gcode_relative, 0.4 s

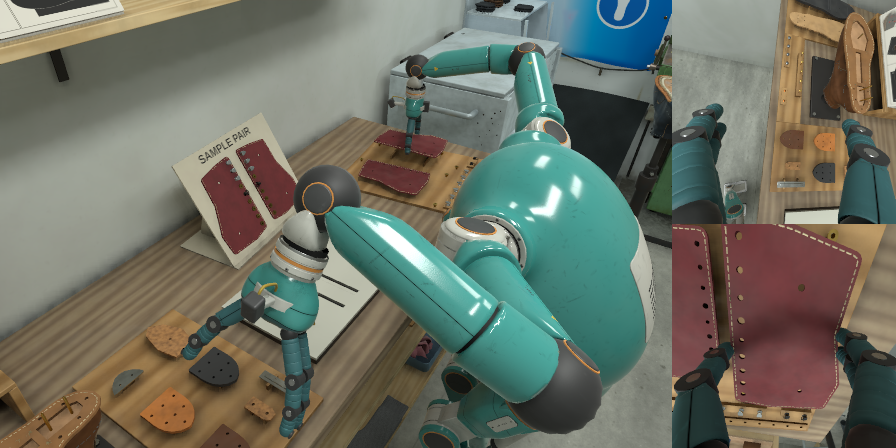R 442 -509 894, 0 0 -100, 21 -98 0, 113, tips 0 -66 147, 12 62 148, -12 66 148. L 244 625 1129, 20 54 -82, 98 -7 19, 126, tips 0 75 145, 12 -74 147, -12 -74 147. Base. Camera -18 894 1611, 37 -72 -58, -89 -46 0

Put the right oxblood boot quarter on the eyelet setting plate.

T1 G91 G1 X-4.5 Y-1.8 Z4.0 A0.0 B0.0 C-1.5 S97.8
T1 M100 (thumb) 0.0 -1.1 -1.0
T1 M100 (middle) 0.0 -1.7 0.0
